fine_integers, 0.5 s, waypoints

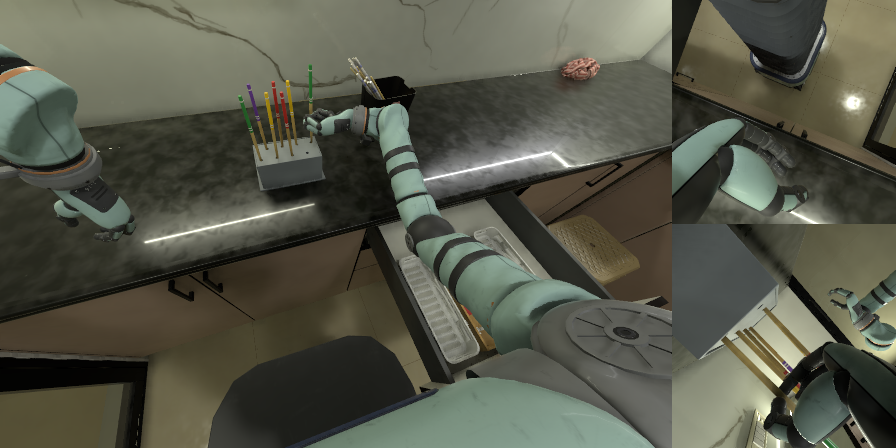R 689 -120 353, 84 54 0, -54 84 1, 0, tips 15 30 90, 16 46 92, 6 37 57. L 430 269 378, 22 74 -63, 24 59 77, 21, tips 13 -23 104, 17 -56 106, 3 -56 105. Base. Camera 164 -22 681, 50 -19 -84, -28 -96 5
68887,-12006,35335,-4422,15302,4544,0,1481,2987,9007,1561,4579,9156,574,3665,5696,42995,26853,37756,4884,27119,12983,2097,1262,-2260,10425,1748,-5613,10557,307,-5621,10543,0,0,0

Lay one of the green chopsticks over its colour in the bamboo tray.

68722,-11887,43049,-4432,15283,4559,0,1555,3156,8924,1638,4323,8987,570,3662,5702,42968,26858,37768,4884,27113,12989,2095,1265,-2269,10426,1747,-5620,10556,306,-5613,10543,-6,-7,-4
